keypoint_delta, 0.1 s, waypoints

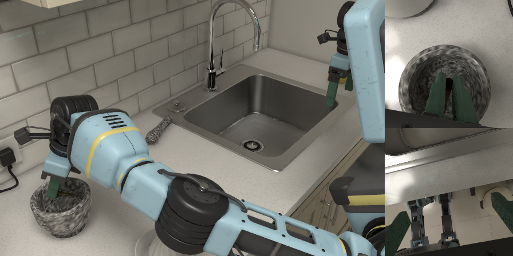R 396 504 946, 0 100 0, 66 0 75, 110. L -307 577 649, -38 93 0, 2 1 100, 10. Camera 686, 0 54 84, 100 1 0

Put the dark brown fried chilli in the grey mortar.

R500500500500501501500501501 L504537500501500495502500504
